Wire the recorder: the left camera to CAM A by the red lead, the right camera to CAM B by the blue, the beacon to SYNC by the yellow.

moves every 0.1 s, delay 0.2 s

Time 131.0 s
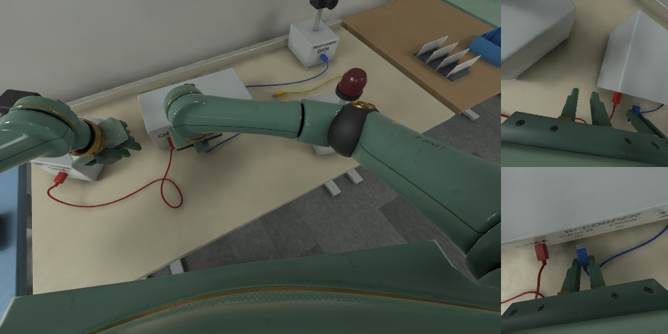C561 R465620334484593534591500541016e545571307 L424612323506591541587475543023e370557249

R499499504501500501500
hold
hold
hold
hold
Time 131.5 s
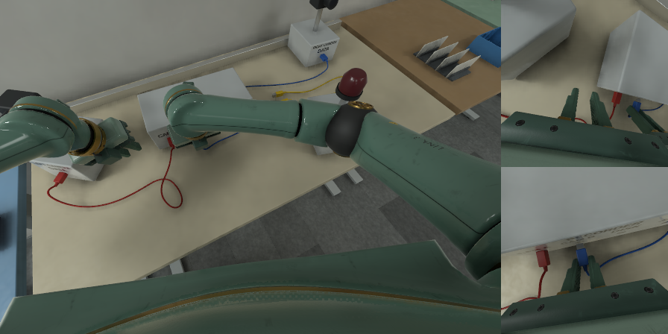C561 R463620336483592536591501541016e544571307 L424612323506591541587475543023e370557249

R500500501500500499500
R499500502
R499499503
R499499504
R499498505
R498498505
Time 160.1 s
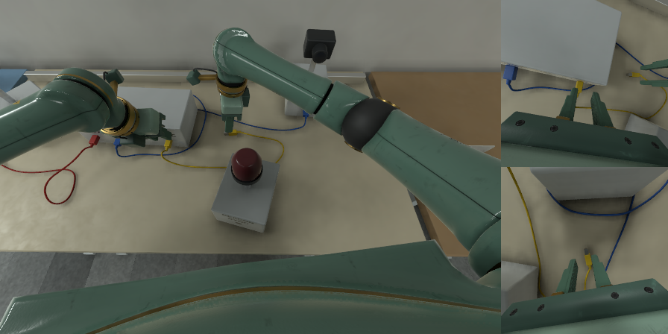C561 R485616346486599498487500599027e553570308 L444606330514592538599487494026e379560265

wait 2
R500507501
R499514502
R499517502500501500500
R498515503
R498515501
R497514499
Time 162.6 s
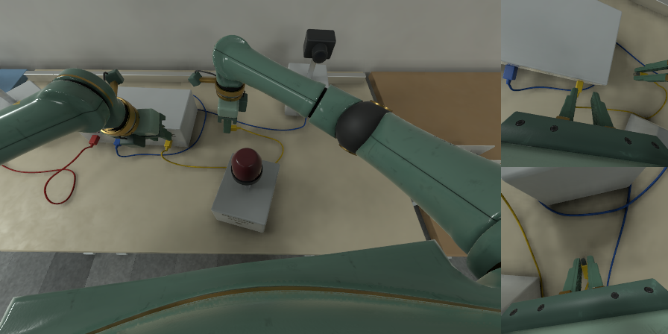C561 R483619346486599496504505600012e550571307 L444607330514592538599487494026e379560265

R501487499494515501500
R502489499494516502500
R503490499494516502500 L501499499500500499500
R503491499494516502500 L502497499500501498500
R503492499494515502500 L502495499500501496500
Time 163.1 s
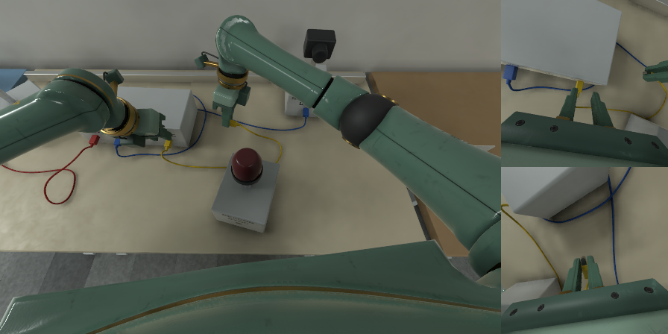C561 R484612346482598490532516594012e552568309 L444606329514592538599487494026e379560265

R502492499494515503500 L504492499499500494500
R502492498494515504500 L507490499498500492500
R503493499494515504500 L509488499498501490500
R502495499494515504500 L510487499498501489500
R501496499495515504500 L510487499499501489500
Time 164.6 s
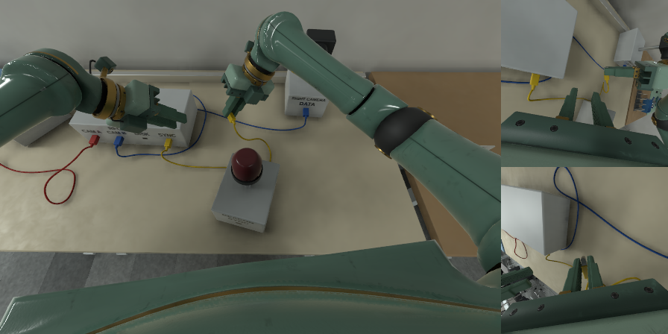C561 R485604345448585493579552533012e569573306 L460593330558575532580440494027e377561262

R499497501499515508500 L529497509500500491500
R500496501499515508500 L529500510500500494500
R501497501499514508500 L526505509
R500498501500514507500 L522511508
R499498501500513507500 L518516507
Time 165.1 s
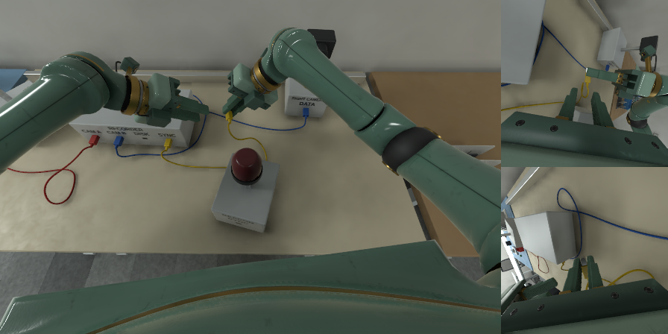C561 R485602346436577506577563509012e575580301 L474592335569566531570429495027e384566267

R499498500500510506500 L513514505
R499498500500506504500 L509509504
R500498500501503502500 L504504502
R500499500
hold
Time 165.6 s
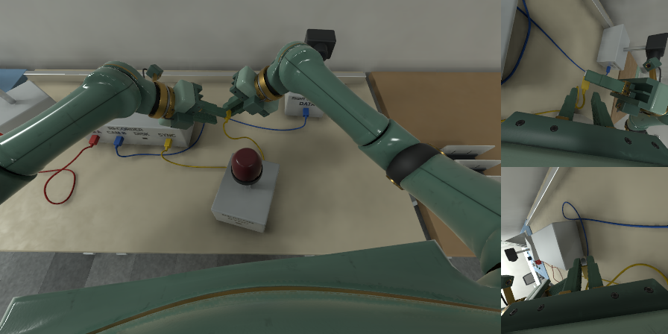C561 R485601347431570518570571496012e578585296 L482598338569566531570429495027e391571272

hold
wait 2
L504502501501499500500
L508505503
L509506504501499500500
L508506504500499499500
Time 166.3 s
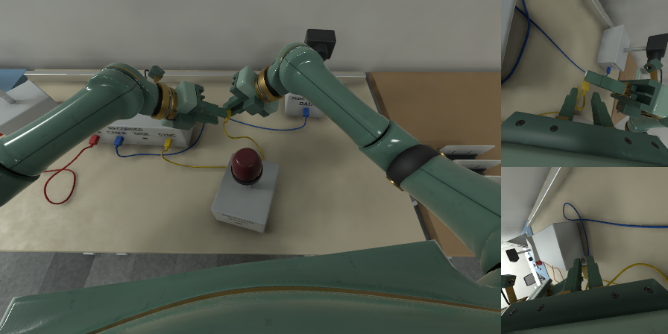C561 R485601347431570519570571496012e578585295 L483599339568565532570429494027e392572272

L507507504
L507507503
L504504502
hold
hold
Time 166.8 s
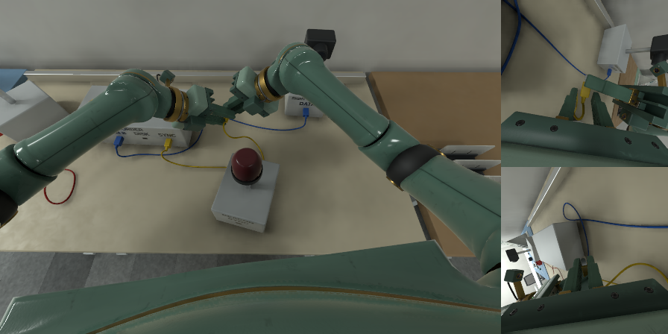C561 R485601347431570519570571496012e578585295 L487602341569565533570429495027e396574274

L500499500500500501473
hold
hold
L501500499
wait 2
R499499499500500500514
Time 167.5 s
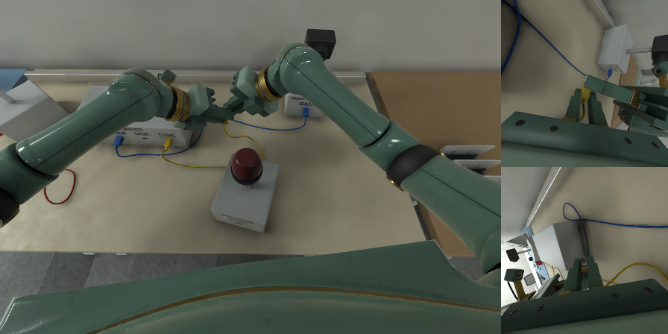C561 R485601347431570519570571496012e578585295 L487603341568565533570429495014e396574274

R499499499500500500512
hold
hold
R501499500
R504496500
R508491500
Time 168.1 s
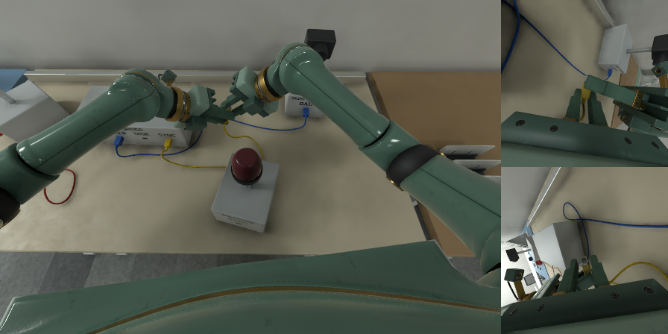C561 R485601346431570519570571496024e578585295 L487603341568566533570429495014e396575274

R513486500
R518484500500501499500
R525489498498501497500
R528497496497502494500 L499499499
R527501496497503491500 L496499498500500502500
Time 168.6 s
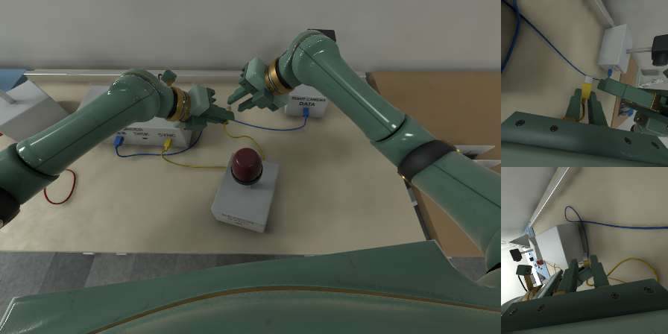C561 R491595347432570519571570495024e583583296 L487603341568565533570429495014e396575274

R525501495496503489500 L493499496500501505500
R522502495495504488500e508487506 L488499494500502510500
R520502495495504488500 L485499493500503513500
R521503494495503488500 L483498492500504515500
R522503493496503487500 L482497491500504516500
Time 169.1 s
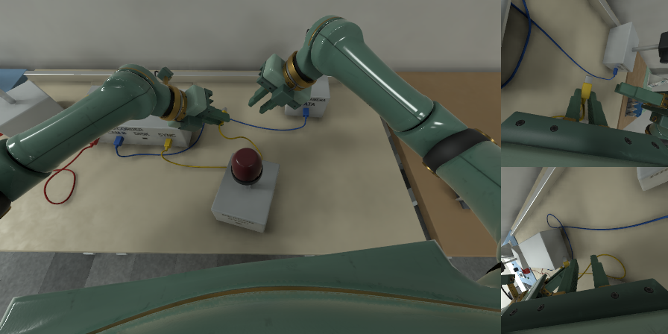C561 R504596344446582518581556486024e591576298 L483602339562572532577437494014e394572275

R524504492496503487500 L481496491500504517500
R524504491496503487500 L479497492501503517500
R525507489497503487500 L480497492502503517500
R524509487497503488500 L481496492502503516500
R525512486496503488500 L480496491503503516500
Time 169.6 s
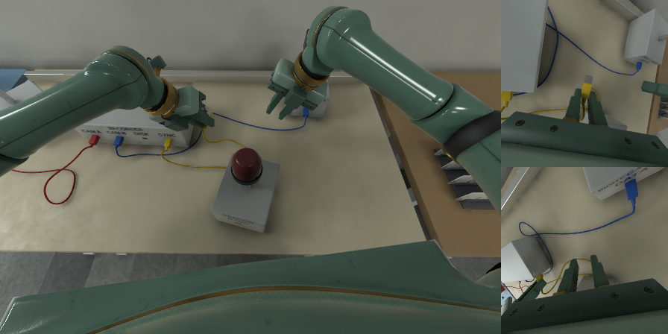C561 R517598340467593514591535478024e595569300 L473601335540586530592462488014e391563278

R525515485496503488500 L480496491503503516500
R524516486496503488500 L480496492503503516500
R521516488496502489500 L482496493503502514500
R516512489497501491500e502501498 L487497495503502511500
R510507491498501494500 L492497497502501507500
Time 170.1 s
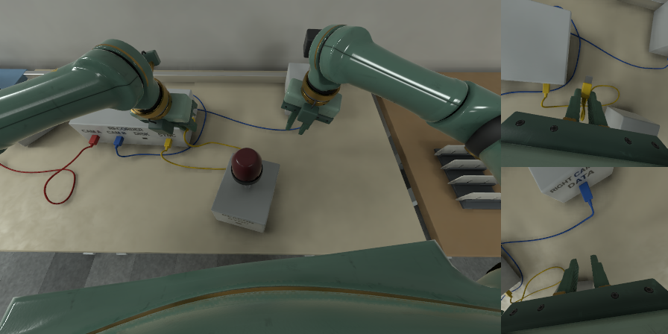C561 R530606333489599509595513471024e600564299 L462599331516593534598490481014e389555280

R506503495 L497498498501500504500
hold
R500500499500500499500
hold
hold
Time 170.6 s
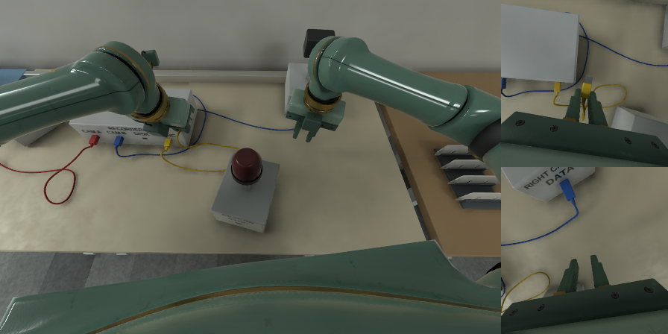C561 R534609331496600507595506470024e601564298 L459598330508593536598500480014e389553281

hold
B493499500
B482499500
B469500501
B457500501
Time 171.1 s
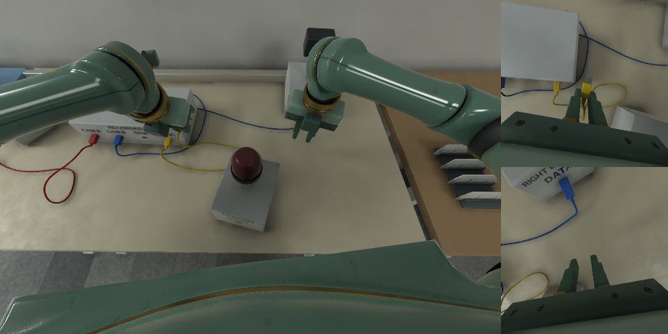C562 R533609330497600507595505470024e601564298 L459599330508593536598499480014e389553280

B447500500
B441500500
B436500500
B435500500
B437500500
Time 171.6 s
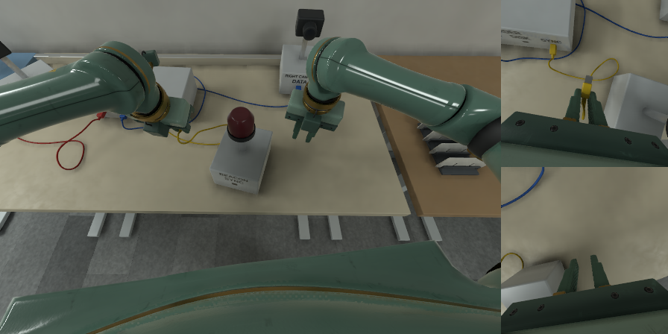C561 R533609330497600507595505470024e601564302 L459598330508593536598499480014e389553284

B442500500
B450500500
B459500500
R500500501 B471500501
B484500501
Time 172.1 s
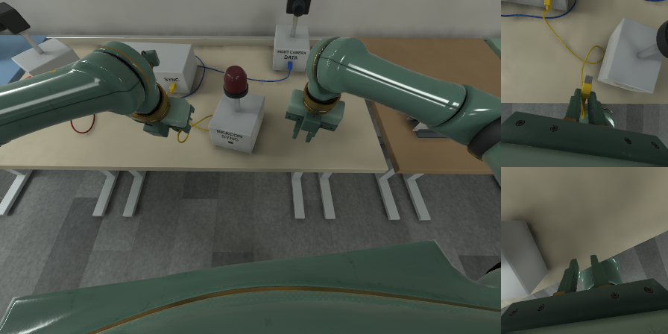C561 R533609331497600507595505470024e601564301 L459598330508593536598499480014e389553283

hold
hold
hold
hold
hold
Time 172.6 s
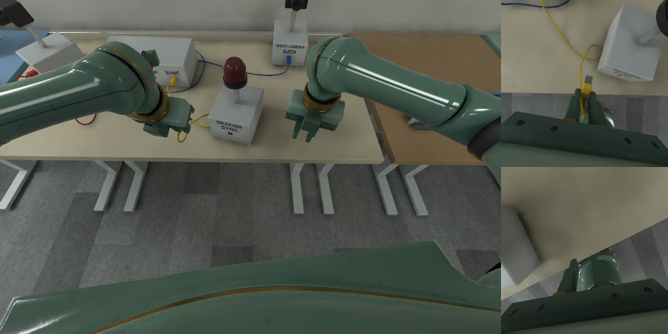C561 R533609330497600507595505470024e601564298 L459598330508593536598499480014e389553280

hold
hold
L503503498
L507506497500501500500
L511511497500502500500
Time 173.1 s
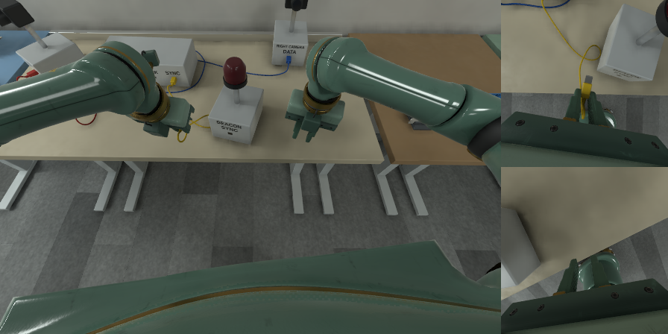C561 R533609331497600507595505470024e601564299 L459598330508593536598499480014e389553281

L513515497500502500500
L516518496500502500500
L518519497501502500500
L520518497501503500500
L521517497
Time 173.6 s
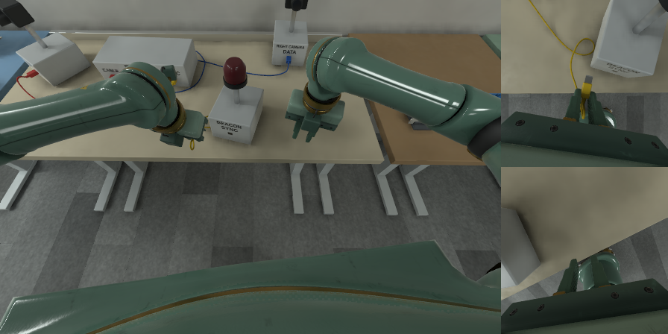C561 R533609331497600507595505470024e601564299 L466606328509593535597500477014e393557282

L521518498500502500500
L520518499500502500500
L518516501500502500500
L516513502
L513509503
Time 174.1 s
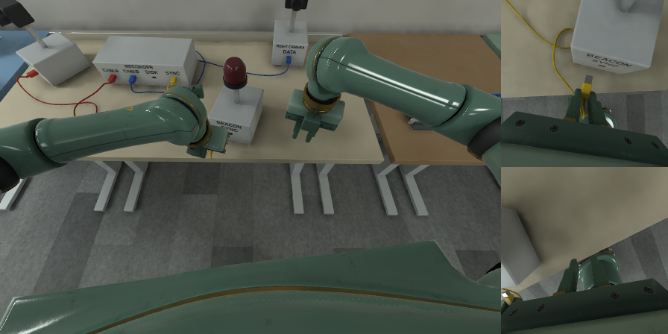C561 R533609331497600507595505470024e601564299 L477616328510593535596500473014e402564285

L510506504
L506502503
hold
hold
hold
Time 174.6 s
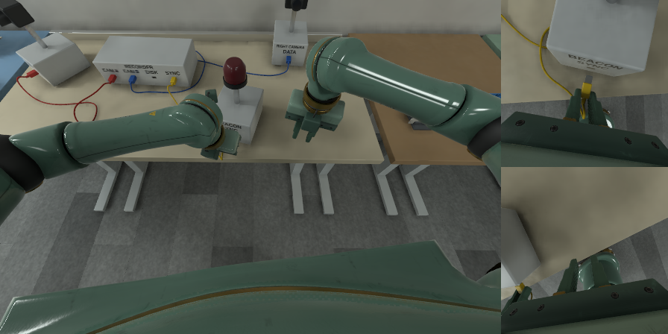C561 R533609331497600507595505470024e601564299 L482620329510593535596500472014e408568287

L500499500500501500500
hold
L500500502
L500500504
L501500506
L501499506
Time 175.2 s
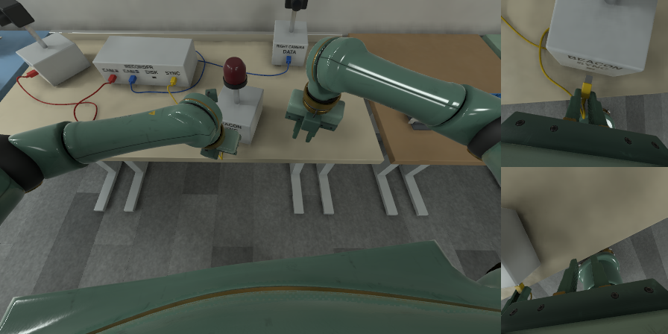C561 R533609331497600507595505470024e601564299 L482620330511593535596500471014e408567287

hold
hold
hold
hold
hold
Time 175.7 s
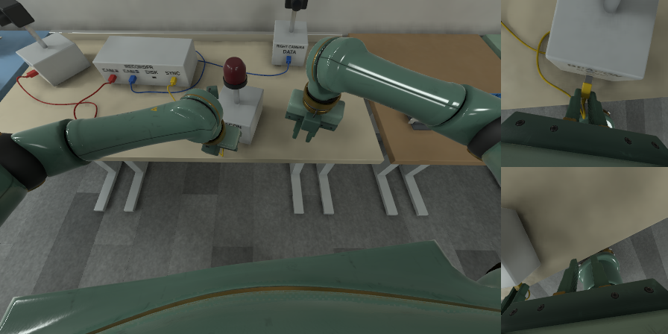C561 R533609331497600507595505470024e601564299 L482620332511593535596500471014e409567288

hold
L499500499
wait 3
L502500500
L503500501
hold
L501499500
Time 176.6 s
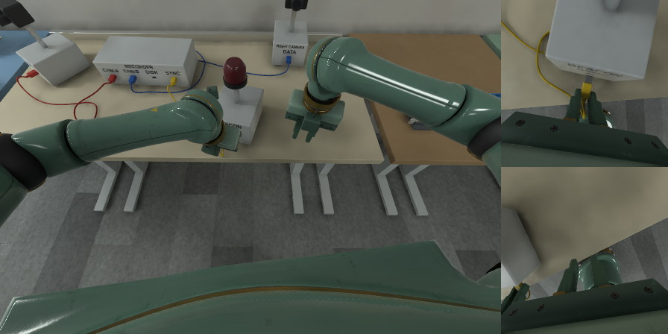C561 R533609331497600507595505470024e601564299 L483620332511593535596500471014e409567288

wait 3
L500499500
L500499502
L500499503
L501499503
L501499503
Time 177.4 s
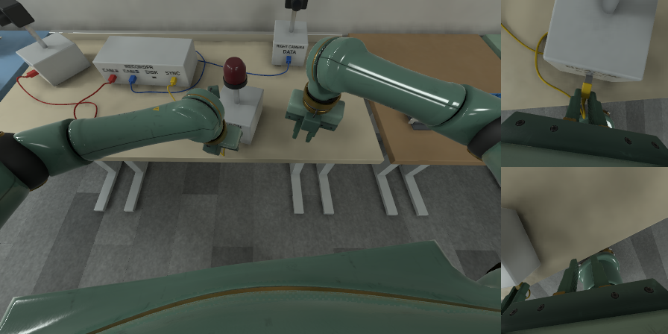C561 R533609331497600507595505470024e601564299 L483620333511593535596500471014e410567288

L501499502
hold
hold
L501499503
L502499505
L502499505
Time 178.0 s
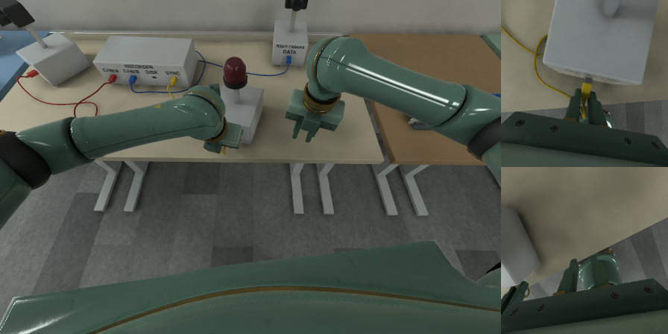C561 R533609331497600507595505470024e601564299 L483620334511593535596500472014e410567289

L502499505
L502499507
L502499507
L502499507
L502498507
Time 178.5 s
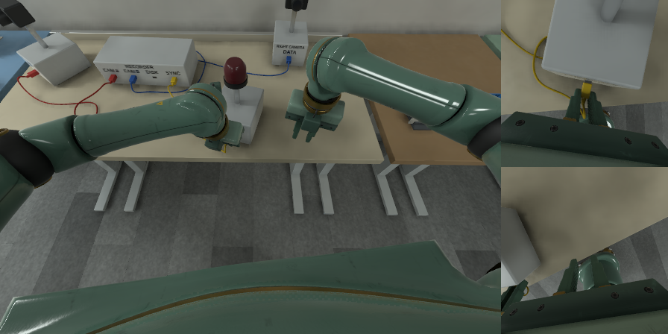C561 R533609331497600507595505470024e601564299 L484620336510593534596500471014e412567290

hold
hold
hold
L501499504
L500500502
L500500500
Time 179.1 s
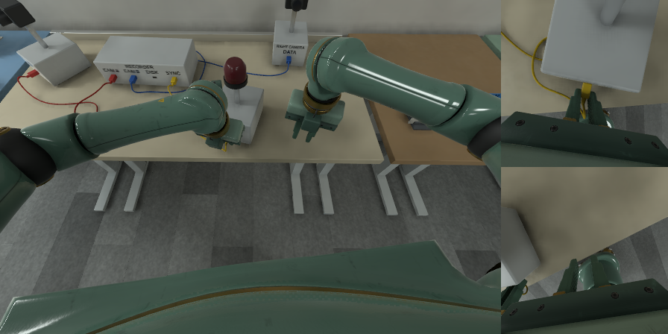C561 R533609331497600507595505470024e601564299 L484620336510594533596500472014e412567290

L499500498
hold
hold
hold
L500500499500500500514
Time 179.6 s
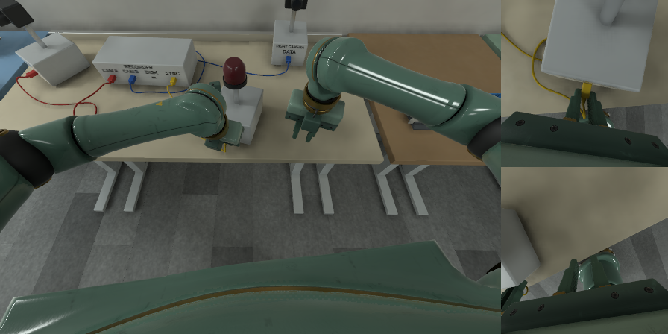C561 R533609331497600507595505470024e601564299 L484620336511593535596500471014e411567289

L500500499500500500513
L500500500
L500499500
L500493499
L500486498
L500478496
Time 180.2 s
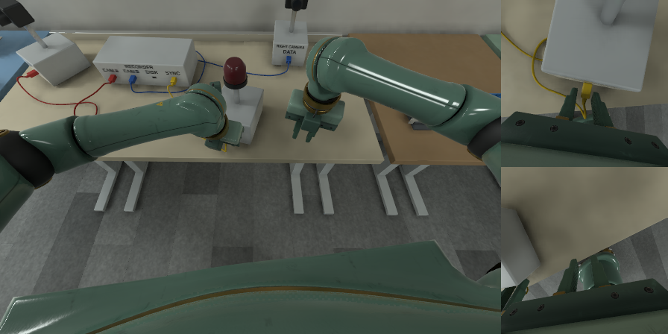C561 R533609331497600507595505470024e601564299 L484620336511593535596500471027e411567289

L499472493
L495467490
L491466488500499500508
L484468488
L478473489499498500525
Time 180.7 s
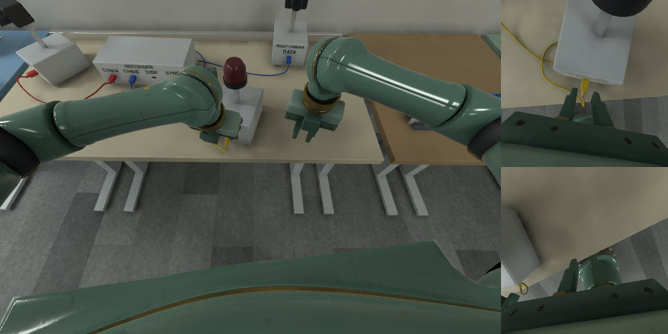C561 R533609331497600507595505470024e601564299 L483608333511593536596500471027e409561291

L473477491498497500500
L470481492498497501519
L467484494498497501500
L465486495498496501519
L466489495499496500500
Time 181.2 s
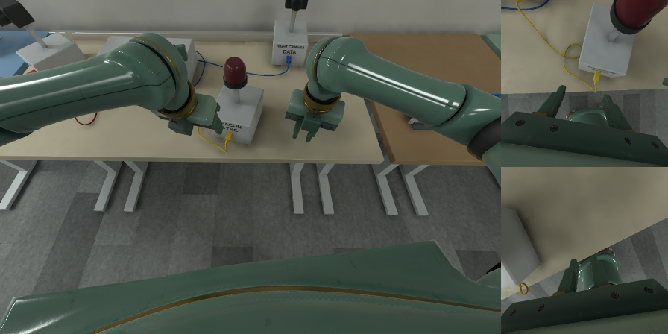C561 R533609331497600507595505470024e601564299 L473595328510593535597499475068e398551288

L469491495499497500518
L475495497499498501500
L483498498499498501500
L491499499
hold
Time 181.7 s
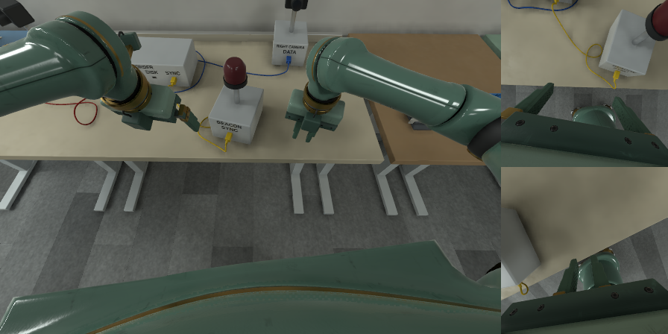C561 R533609331497600507595505470024e601564299 L455589326507594534598499480110e385546279

hold
hold
R502495498501500500517
R505489495502500501534
R510482493503500502500
R513477493504500502517
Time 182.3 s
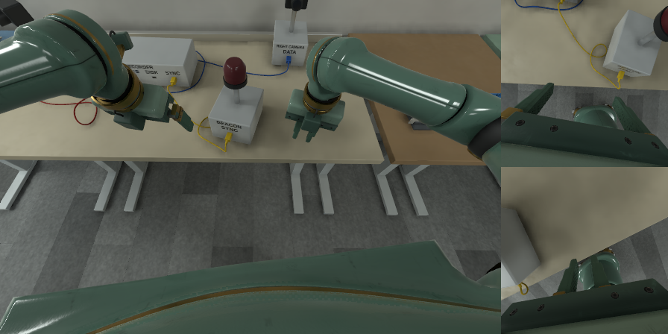C561 R534608330497600507595505470032e602564299 L452589326506594533598500482110e384545277

R516473492504499502500
R516472491504499502518
R516473491505500502500
R515476492504500502517
R511481494503499502500
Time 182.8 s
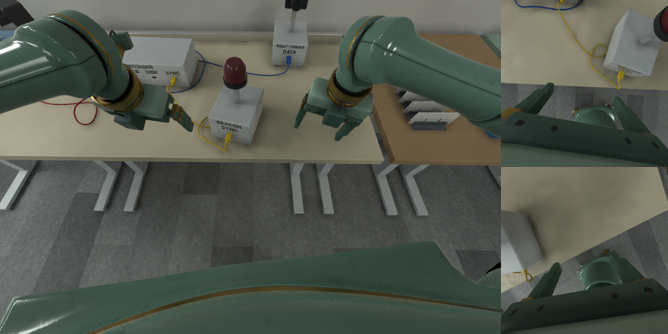C561 R541596327493599515595511471093e611556295 L452589326507594533598500482110e384546277

R507487496
R503493498501500500500
hold
hold
hold
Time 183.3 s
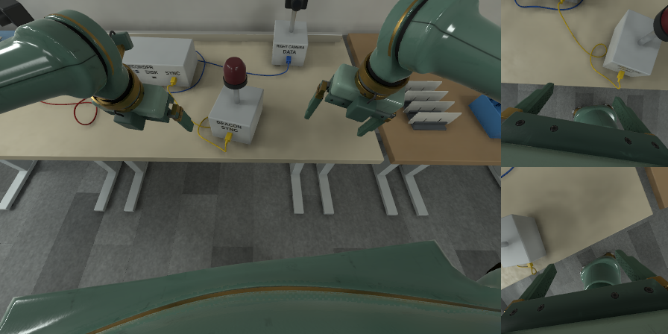C561 R546588324490598520595515472110e617551290 L452589326506594533598500482110e384546277

hold
hold
hold
hold
hold
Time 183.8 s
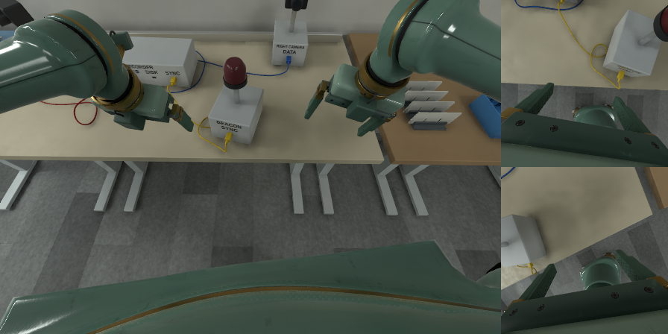C561 R546588324490598520595515472110e617551290 L452589326506594533598500482110e384546277

hold
hold
hold
hold
hold
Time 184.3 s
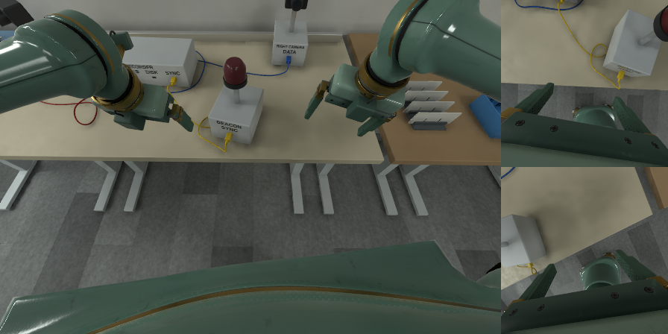C561 R546588324490598520595515472110e617551290 L452589326506594533598500482110e384546277

done
